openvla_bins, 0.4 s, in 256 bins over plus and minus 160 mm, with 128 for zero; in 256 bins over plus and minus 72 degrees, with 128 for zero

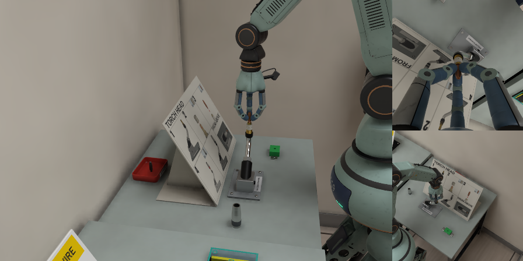R 167 -47 1213, 4 90 44, -9 44 -89, 6, tips 0 -9 147, 10 5 147, -10 6 146. Base. Camera 722, -4 -90 -44

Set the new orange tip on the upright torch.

128 129 127 132 209 168 0 128 129 127 127 127 127 130 128 127 128 128 128
